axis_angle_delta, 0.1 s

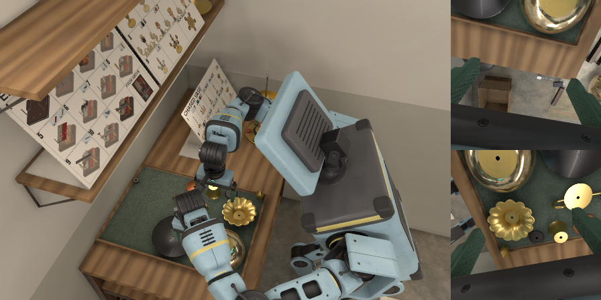R 476 -14 240, 0 0 -100, 97 -23 0, 110. L 522 170 241, 0 0 -100, -97 23 0, 109. Base. Camera 375 718 1274, 6 -67 -74, -100 -8 -1

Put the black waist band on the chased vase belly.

right position: 0.1 0.1 0.0
left position: 0.0 0.1 0.0
base: 0.0 0.0 0.0
